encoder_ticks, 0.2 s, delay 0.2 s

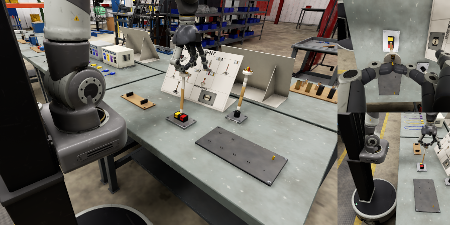R joints -16 2 -12 115 -18 69 -21, 514 35 252, 5 1 -100, 99 10 5, 0, tips 0 -14 157, 30 100 174, 0 8 159, -30 100 174. Torso joints 710. Camera -52 -535 504, 56 66 -50, 77 -64 2
1866,2075,1911,3362,1846,2830,1806,0,0,-14,157,30,100,174,0,8,159,-30,100,174,710

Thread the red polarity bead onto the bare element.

1866,2076,1911,3361,1846,2830,1806,15,0,-23,157,30,109,168,0,18,160,-30,109,168,710
